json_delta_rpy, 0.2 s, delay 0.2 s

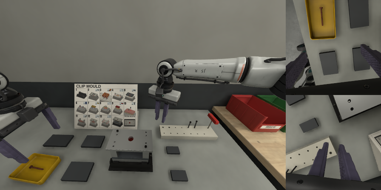R 516 -94 172, 0 0 -100, 55 83 0, 24. L 395 397 177, 0 0 -100, 100 -4 0, 128. Base. Camera 160 -1 527, 86 -1 -51, -1 -100 0

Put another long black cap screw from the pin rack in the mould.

{"right": {"position": {"x": 11.9, "y": -43.6, "z": -8.0}, "rotation": {"roll": -0.4, "pitch": 0.1, "yaw": 13.7}}}
